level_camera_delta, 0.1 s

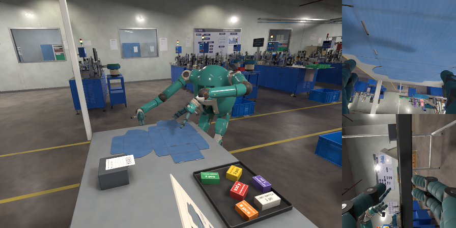R -244 504 1299, 24 0 -97, 0 100 0, 40, tips 0 -29 146, 12 28 146, -12 28 146. L 33 422 1069, -70 71 -11, 24 8 -97, 126, tips 0 75 145, 12 -74 147, -12 -74 147. Base. Camera 1304, -1 33 94, 100 3 0

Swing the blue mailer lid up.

R500500500500500500501t500500500i500500500m500500500 L500503500t500498501i500502501m500502501 B500500500
